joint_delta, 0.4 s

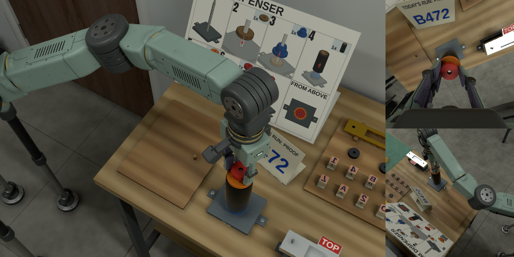R joints -18 110 83 52 79 108 100, 851 -100 193, 0 1 -100, 68 -73 -1, 38. Torso joints 582. Camera 871 -544 1005, -14 54 -83, 98 19 -4

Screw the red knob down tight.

R497493485509515503862491
